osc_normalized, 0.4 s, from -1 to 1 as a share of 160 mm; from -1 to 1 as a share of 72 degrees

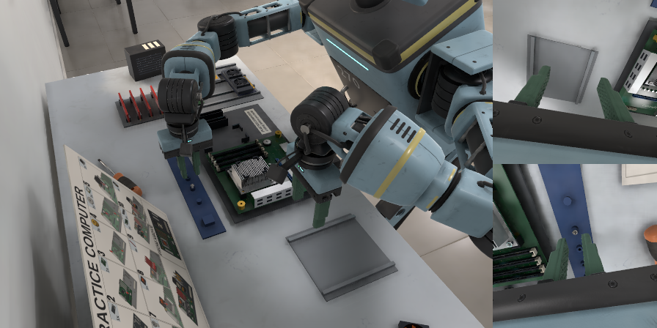R 584 14 71, 0 0 -100, 100 0 0, 20. L 432 292 153, 1 0 -100, 1 -100 0, 67. Base. Camera 739 734 732, -29 -69 -66, -92 40 -2

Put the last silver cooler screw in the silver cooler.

[0.004, -0.003, -0.183, 0.000, 0.000, 0.000, 0.63, 0.000, 0.000, 0.000, 0.000, 0.000, 0.000, -0.21, 0.000, 0.000, 0.000]
